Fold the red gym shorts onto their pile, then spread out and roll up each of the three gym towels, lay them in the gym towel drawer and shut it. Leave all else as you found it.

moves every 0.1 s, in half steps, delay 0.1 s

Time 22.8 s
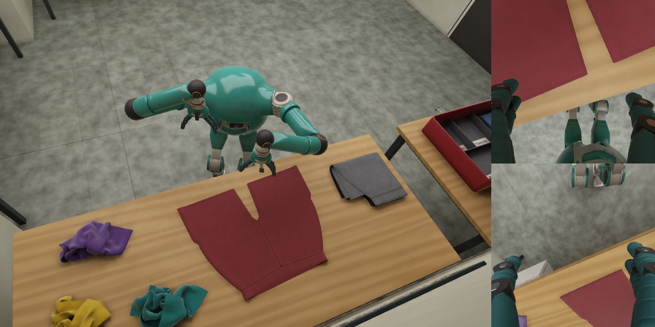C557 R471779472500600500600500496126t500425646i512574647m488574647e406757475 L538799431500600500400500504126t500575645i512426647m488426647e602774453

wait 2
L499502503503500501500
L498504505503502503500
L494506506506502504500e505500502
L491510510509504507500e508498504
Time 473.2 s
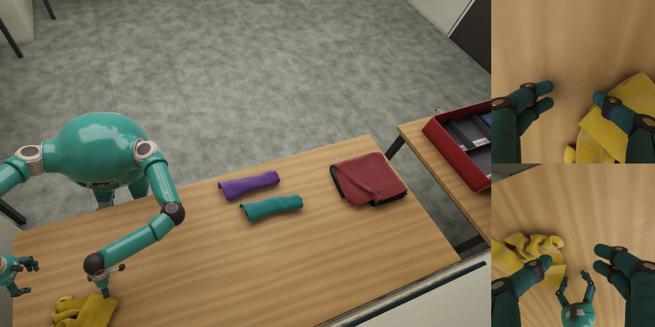C557 R342791309514599502487500599050t500466646i512533647m488533647e281762353 L392830314487599495537500407048t500533645i512468646m488468647e454780367

L497480491501498502500
L497484491
L493492486500500500500
L489498481
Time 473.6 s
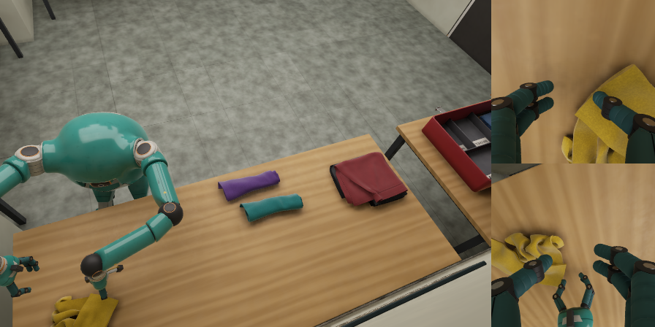C557 R342791310514599502487500599050t500466646i512533647m488533647e281762353 L391826312486599495538501407048t500533645i512468646m488468647e453778366

L488502479
L490502478
L488500479
L489502481
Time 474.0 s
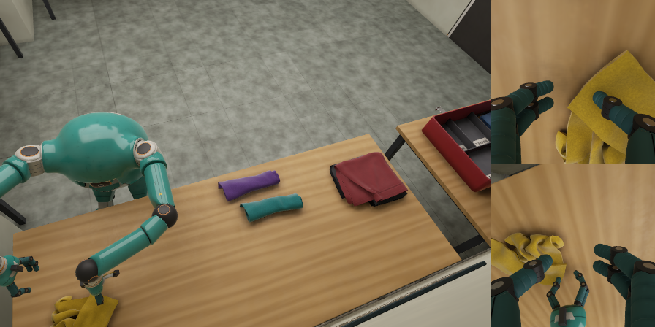C557 R342791309514599502487500599050t500466646i512533647m488533647e281762353 L388826308487599495538501407048t500533645i512468646m488468647e448779364

L491512486
L494520489
L498516494
hold
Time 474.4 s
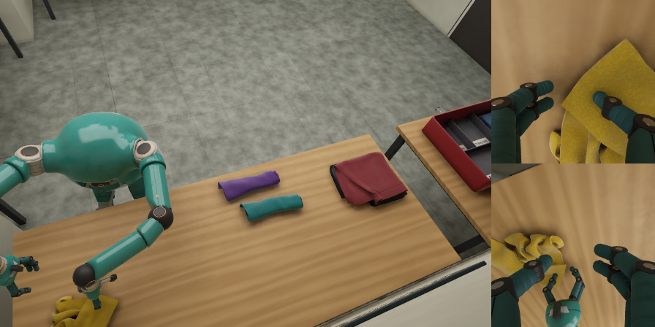C557 R342791309514599502487500599050t500466646i512533647m488533647e281762353 L387829305487599495538500407048t500533645i512468646m488468647e444780363

hold
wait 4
L500502500
hold
L500504500
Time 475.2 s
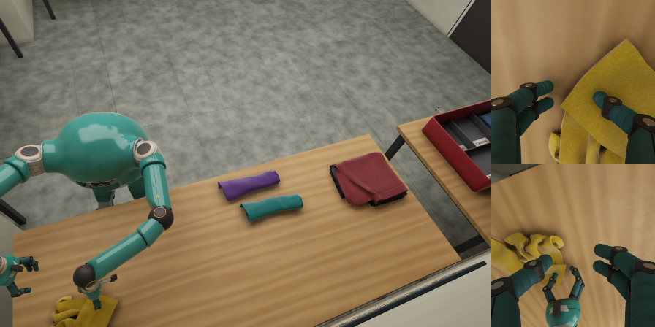C557 R342791310514599502487500599050t500466646i512533647m488533647e281762353 L387829305487599495538500407048t500533645i512468646m488468647e444780363

hold
L503504501
L517504511
L531504521
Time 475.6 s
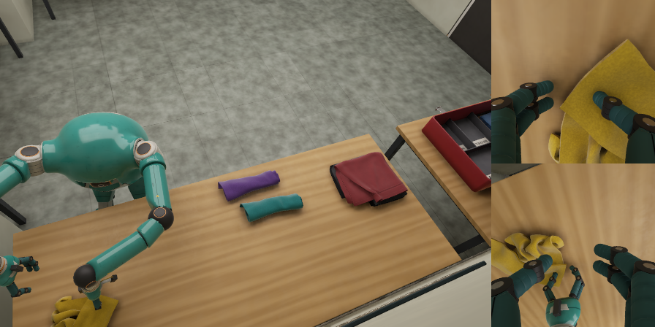C557 R342791309514599502487500599050t500466646i512533647m488533647e281762353 L387830305487599495538500407048t500533645i512468646m488468647e444781363

L539502524t500500501
L540502524
L541502526
L539502526
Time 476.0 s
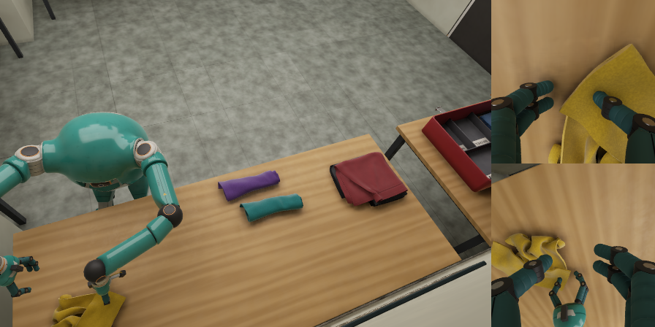C557 R342791310514599502487500599050t500466646i512533647m488533647e281762353 L394830309487599494538500407048t500533646i512468646m488468647e453781366

L539502526
L539504524
L540504524
L540502524
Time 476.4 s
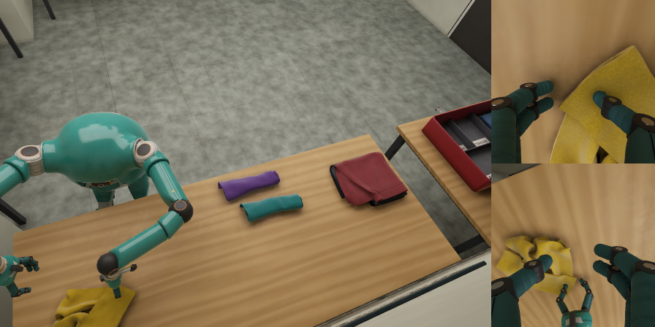C557 R342791310514599502487500599050t500466646i512533647m488533647e281762353 L403830315487599494538500407048t500533646i512468646m488468647e462782371

L541502526
L539502526
L539502524t500500499
L540504524
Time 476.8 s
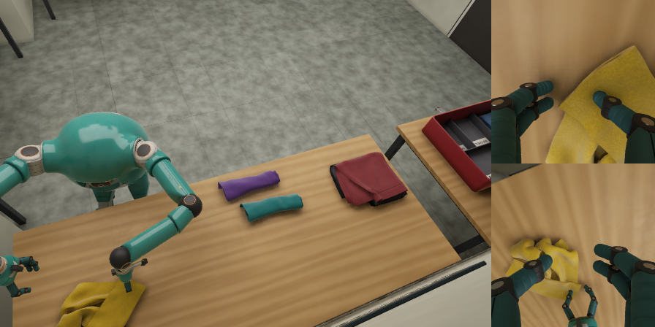C557 R342791310514599502487500599050t500466646i512533647m488533647e281762353 L412830320487599494538500407048t500533646i512468646m488468647e470782377

L540502524
L540502524
L539502524
L541502526
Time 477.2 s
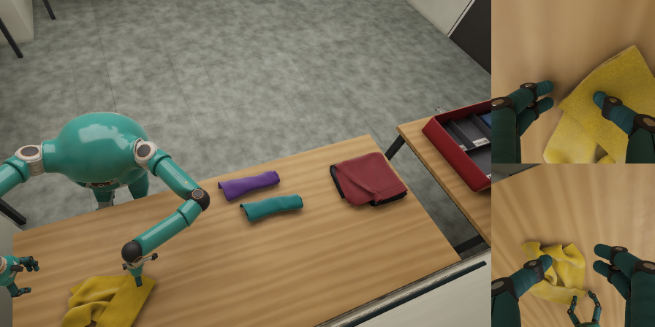C557 R342791310514599502487500599050t500466646i512533647m488533647e281762353 L420831326487599494538500407048t500533645i512468646m488468647e477782384

L541502526t500500501
L539502524
L539502524
L541502526
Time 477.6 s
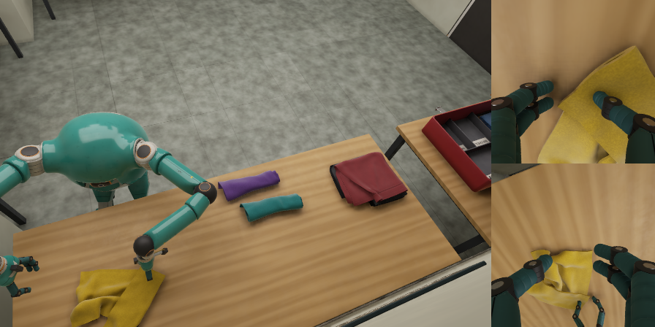C557 R342791310514599502487500599050t500466646i512533647m488533647e281762353 L429831331487599494538500407048t500533645i512468646m488468647e484781392

L541502526
L540502524
L540504524t500499500
L536502523
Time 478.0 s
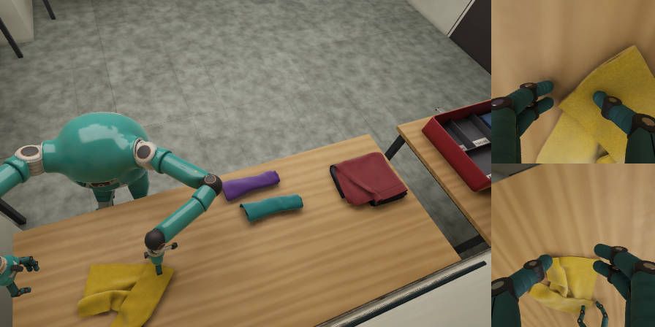C557 R342791310514599502487500599050t500466646i512533647m488533647e281762353 L437830336487599494538500407048t500533646i512468646m488468647e489780400

L523502515
hold
hold
hold
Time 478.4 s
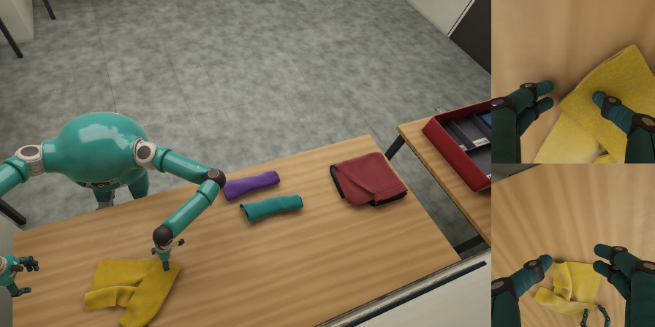C557 R342791310514599502487500599050t500466646i512533647m488533647e281762353 L442831340487599494538500407047t500533645i512468646m488468647e491779405

L493480498500492500500
L484460497502484499500
L479450495502482499500t500501500
L476452494500480500500t500501500
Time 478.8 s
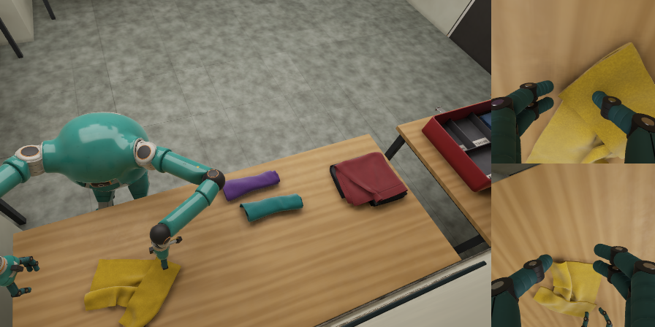C557 R342791310514599502487500599050t500466646i512533647m488533647e281762353 L440825339487599494544500410047t500532646i512468646m488468647e491778404

L464466494500476500500
L449482495500472500500
L442490493500472500500
L442490493499472503500
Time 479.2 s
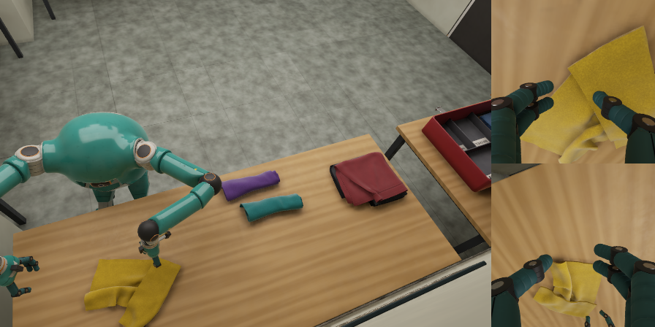C557 R342791310514599502487500599050t500466646i512533647m488533647e281762353 L432819338489599492560500420048t500533645i512468646m488468647e487776398

L442490493499470503500e475490466
L443490495500470500500
L443492495500470500500
L443492495498470501500
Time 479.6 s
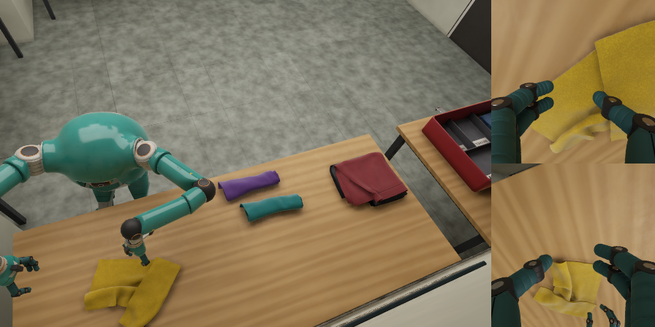C557 R342791310514599502487500599050t500466646i512533647m488533647e281762353 L419817337491599489576500435048t500533645i512468646m488468647e482775391

L443492495498472501500
L443492495500472500500
L445500494501470502500
L446510496499468503500
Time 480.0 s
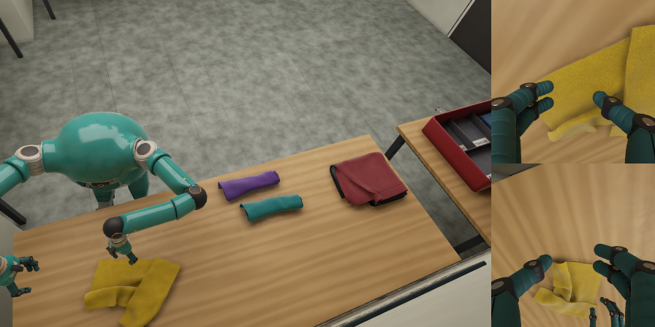C557 R342791310514599502487500599050t500466646i512533647m488533647e281762353 L407815336493599487589500454048t500533645i512468646m488468647e474774382

L447516496499468503500e461496469
L446516496501470502500e462494471
L447514496501470502500
L447514496501470502500
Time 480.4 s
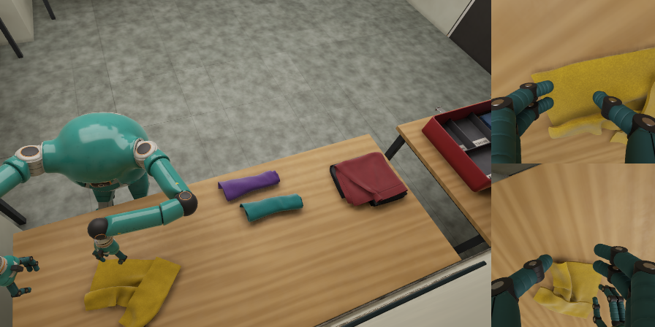C557 R342791309514599502487500599050t500466646i512533647m488533647e281762353 L395818335495599485597501476048t500533645i512468646m488468647e466773375

L448516497501470502500
L450514497501470502500
L469508496499482503500
hold
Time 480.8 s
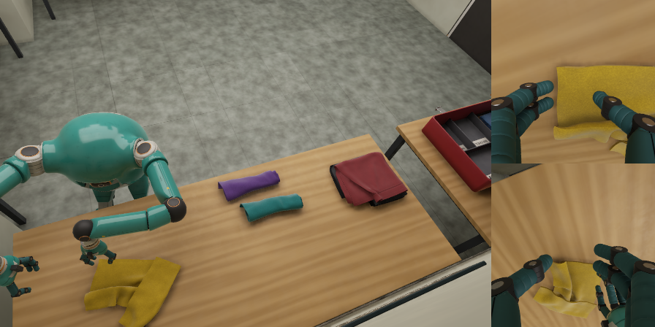C557 R342791309514599502487500599050t500466646i512533647m488533647e281762353 L384821334497599485600502498048t500533645i512468646m488468647e456774369

L501500502500500500500
hold
L500502500
L500512500
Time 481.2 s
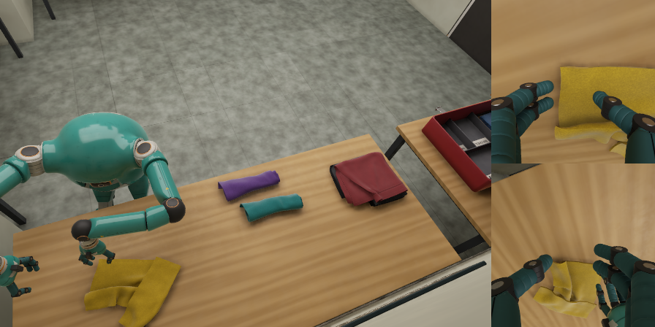C557 R342791310514599502487500599050t500466646i512533647m488533647e281762353 L384821335497599485600503498048t500533645i512468646m488468647e455774368

L499522503
L499526503
L499526503
L499526504
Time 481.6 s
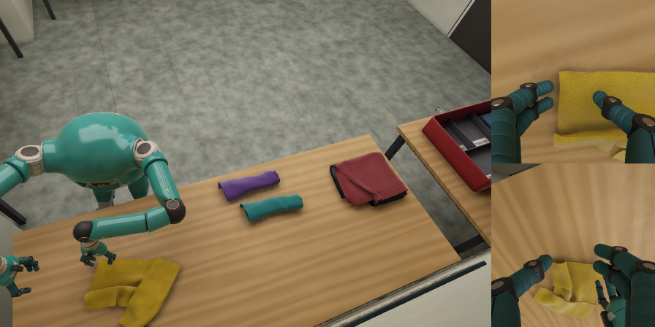C557 R342791309514599502487500599050t500466646i512533647m488533647e281762353 L384826335497599485600502498048t500533645i512468646m488468647e455776368

L499524504
L499514503
hold
hold
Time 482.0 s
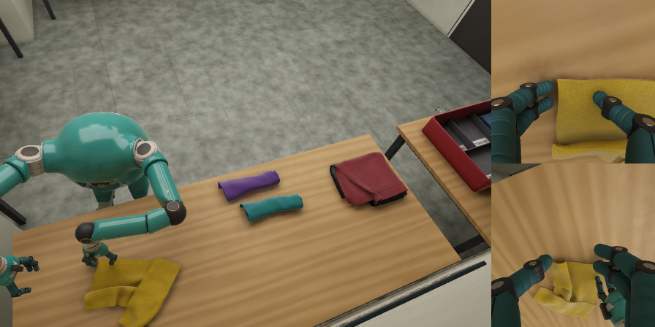C557 R342791309514599502487500599050t500466646i512533647m488533647e281762353 L383830336497599485600502498048t500533645i512468646m488468647e455778368

hold
L500502500
L500504500
L499506498
L499506498
L501508497
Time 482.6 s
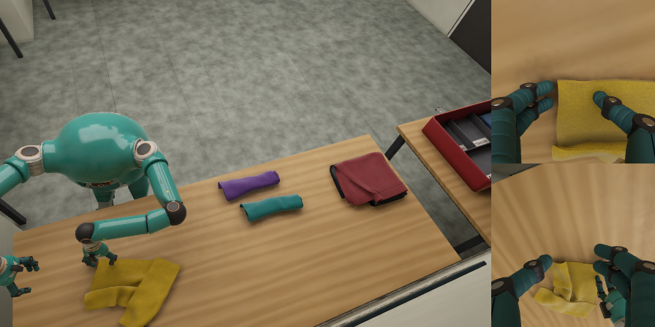C557 R342791310514599502487500599050t500466646i512533647m488533647e281762353 L383831335497599485600503498048t500533645i512468646m488468647e455779368

L502508499
L500506500
hold
hold
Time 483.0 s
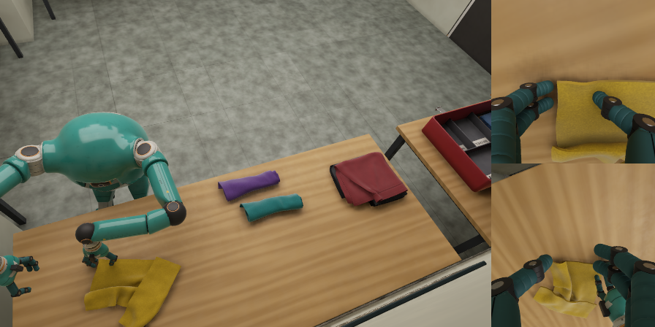C557 R342791310514599502487500599050t500466646i512533647m488533647e281762353 L383831335498599485600502498047t500533645i512468646m488468647e455779368

hold
Lt500496500i500504500m500505500
hold
Lt500495500i500504500m500505500
Li500504500m500505500
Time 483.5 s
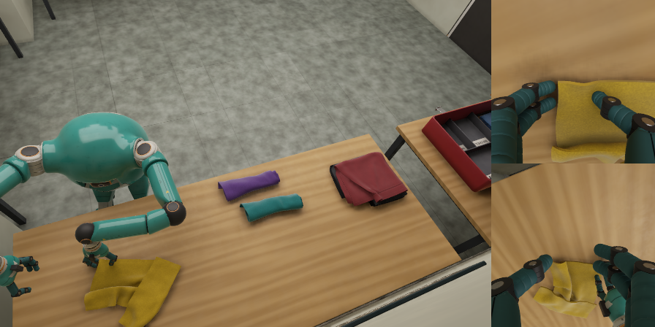C557 R342791310514599502487500599050t500466646i512533647m488533647e281762353 L384831335498599485600502498043t500532645i512471646m488472647e455779368

Lt500496500i500504500m500505500
Lt500496500i500504500m500505500
Lt500496500i500504500m500505500
Lt500496500i500504500m500505500
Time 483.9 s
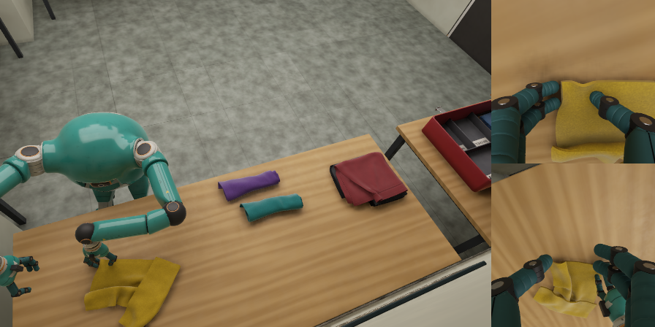C557 R342791310514599502487500599050t500466646i512533647m488533647e281762353 L384831335498599484600502498035t500529645i512476646m488477647e455779368

Lt500496500i500504500m500505500
Lt500496500i500504500m500505500
Lt500496500i500504500m500505500
Lt500501500i500504500m500505500
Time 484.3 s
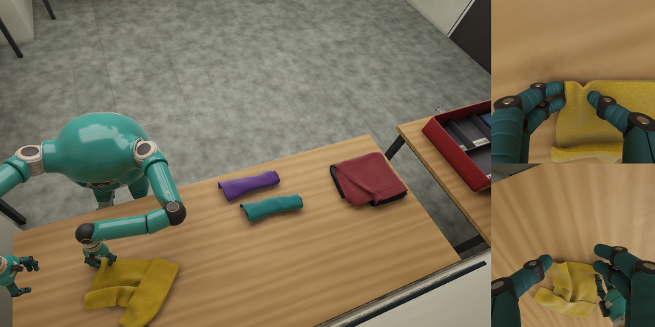C557 R342791310514599502487500599050t500466646i512533647m488533647e281762353 L384831335498599484600502498027t500526645i512480646m488482647e455779368

Li500504500m500505500
Li500504500m500505500
L500506500i500504501m500505500
Li500504501m500505500
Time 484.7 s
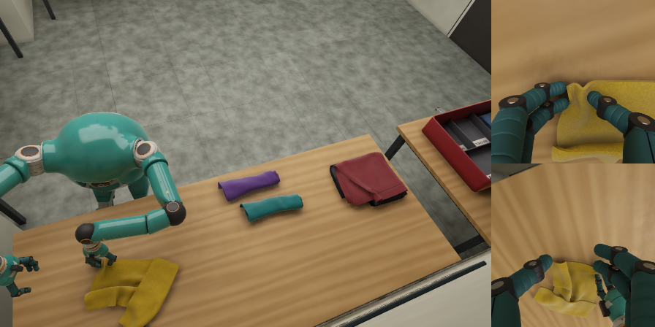C557 R342791310514599502487500599050t500466646i512533647m488533647e281762353 L383831335498599484600502498023t500526645i512484646m488488647e455779368

Li500504500m500505500
Li500506500m500505500
Lt500501501m500505500
Li500505500m500506500
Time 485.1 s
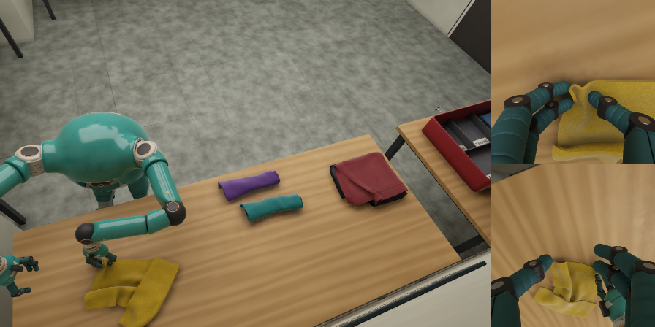C557 R342791310514599502487500599050t500466646i512533647m488533647e281762353 L383831335497599485600503498019t500527645i512488647m488493647e455779368

Li500506500m500506500
Li500506500
L502506499i500506499
Lt500501500i500506499
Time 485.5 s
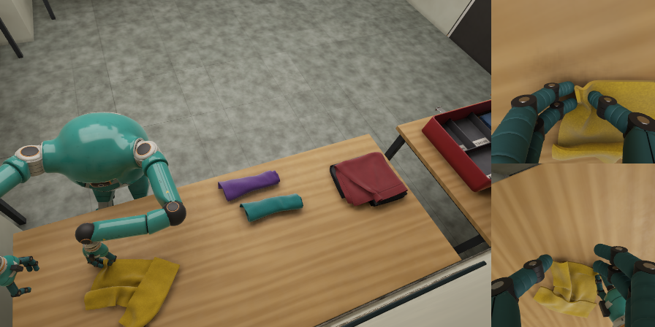C557 R342791310514599502487500599050t500466646i512533647m488533647e281762353 L383831335497599485600502498013t500527645i512494647m488499647e455779368

L502504499t500499500i500501499m500502499
Lt500487497i500508496m500511495
L500504500t500477492i500515492m500518490
Lt500471488i500519489m500521487
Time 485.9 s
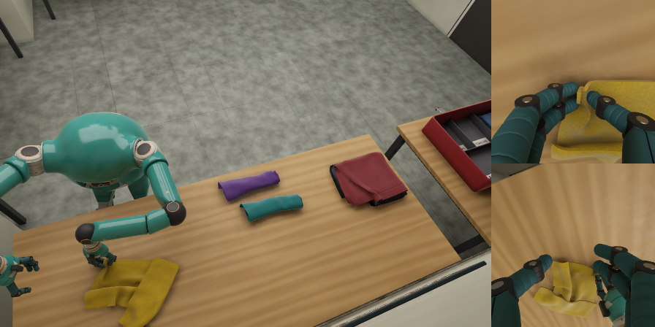C557 R342791310514599502487500599050t500466646i512533647m488533647e281762353 L384831335498599485600502498005t500523645i512500645m488502646e455779368

Lt500474488i500516491
L500504500
Li500515491
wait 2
L499492509
L496482518
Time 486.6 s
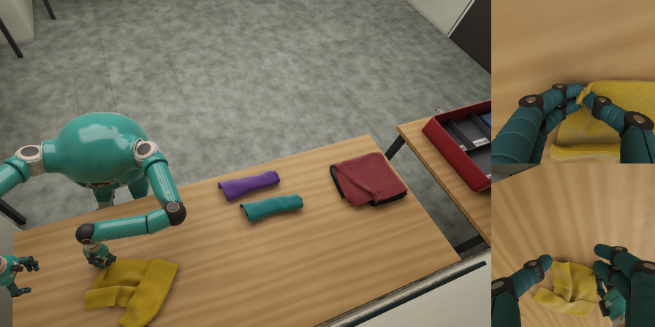C557 R342791310514599502487500599050t500466646i512533647m488533647e281762353 L384831335497599485600502498000t500519644i512504643m488503645e455779368

L495476523498500501500
L498476524
L496486531
L495496538
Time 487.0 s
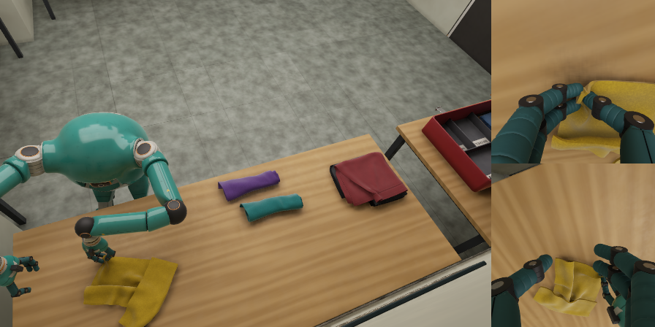C557 R342791310514599502487500599050t500466646i512533647m488533647e281762353 L383827340497599484600503498000t500519644i512504643m488503645e456777368

L494500543
L493500545
L492502543
L494502543
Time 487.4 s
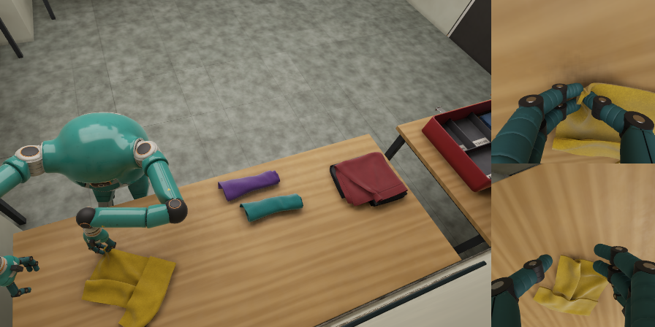C557 R342791309514599502487500599050t500466646i512533647m488533647e281762353 L382826349497599484600503498000t500519644i512504643m488503645e457776369

L494502543503500501500
L494502543
L494502543e498490501
L494500543
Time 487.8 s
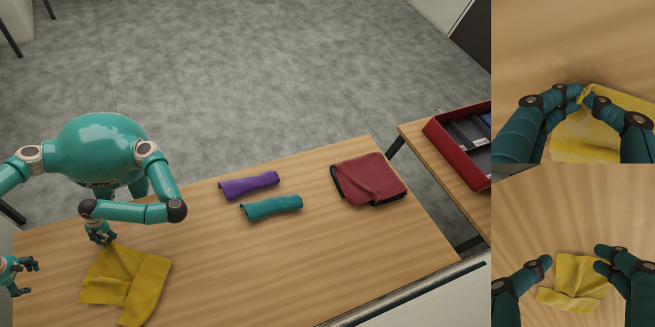C557 R342791309514599502487500599050t500466646i512533647m488533647e281762353 L380827358497599484600503498000t500519644i512504643m488503645e456776369

L494502543
L493502541
L496500525
hold
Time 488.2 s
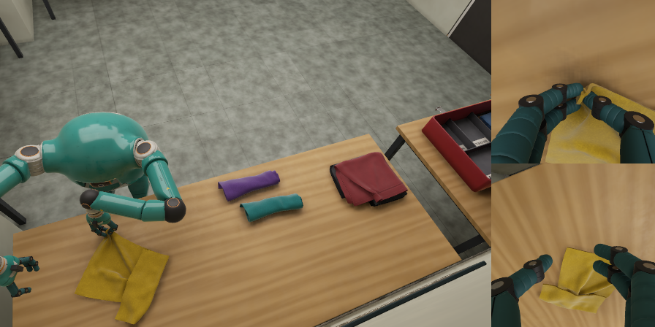C557 R342791309514599502487500599050t500466646i512533647m488533647e281762353 L379827367497599484600503498000t500519644i512504643m488503645e455774368

hold
hold
hold
R507508502503514501500t500501500m500499500
R516516503503530501500i500499500
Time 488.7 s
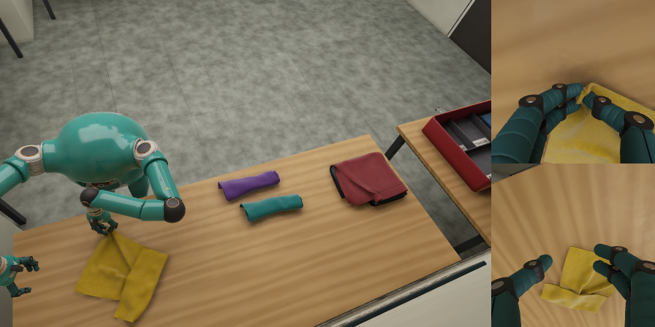C557 R342791309514599502487500599050t500466646i512533647m488533647e281762353 L379827368497599485600503498000t500519644i512504643m488503645e455774368

R518522504503536503500
R516522503503536503500
R518520502503536501500i500499500
R518520502504536501500
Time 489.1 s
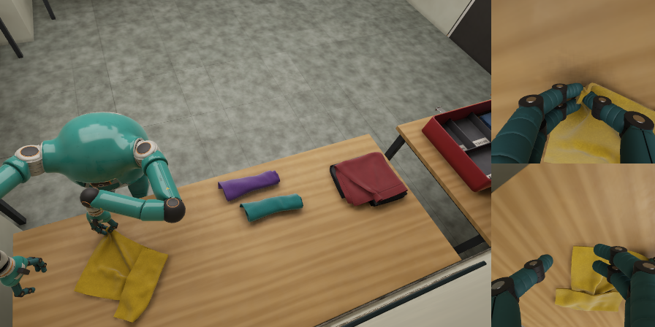C557 R346795310512599501512497599049t500466646i512533647m488532647e282763352 L379827368497599485600503498000t500519644i512504643m488503645e455774368

R518520502505536502500
R518520502503536503500
R517520505503534503500e508498499
R516520503503534501500e508496499
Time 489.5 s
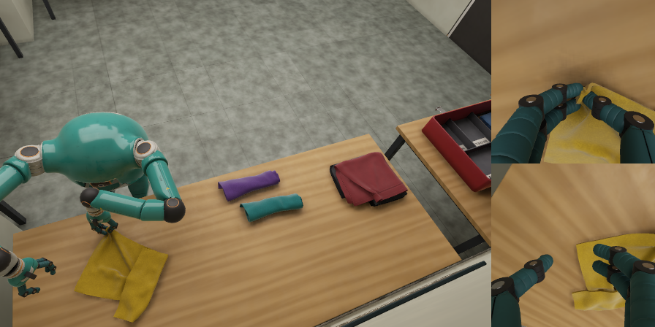C557 R350799310511599501538495592049t500466646i512532647m488532647e285764351 L379827368497599485600503498000t500519644i512504643m488503645e455774368

R518518502503536501500
R517520505505536502500
R517522505505534502500
R518522502503536501500
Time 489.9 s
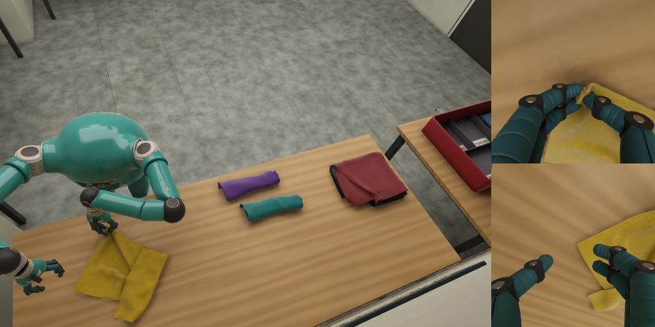C557 R353804311510600501562494579049t500466646i512532647m488532647e287764350 L379827368497599485600503498000t500519644i512504643m488503645e455774368

R518520502503536501500
R518520504503534503500
R518520502503534503500
R518520502504536501500
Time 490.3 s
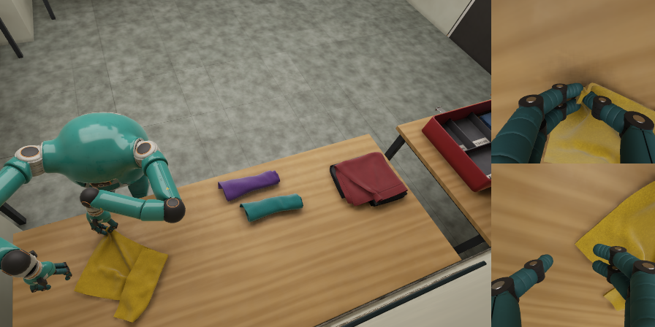C557 R357808312508600501580493559049t500466646i512532647m488532647e290766349 L379827368497599485600503498000t500519644i512504643m488503645e455774368

R518522502504536501500e514502497
R516522503503536503500e515496499
R518518502503536503500
R518518504503536501500
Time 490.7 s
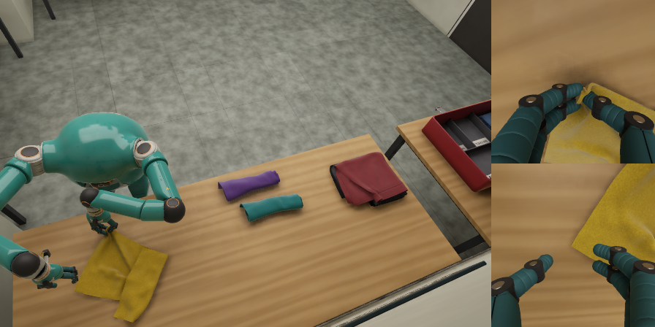C557 R361813312507600502593493535049t500466646i512532647m488532647e293766349 L379827368497599485600503498000t500519644i512504643m488503645e455774368

R518520504503534501500
R516520503505534502500
R518520502505536502500
R518520502503536501500
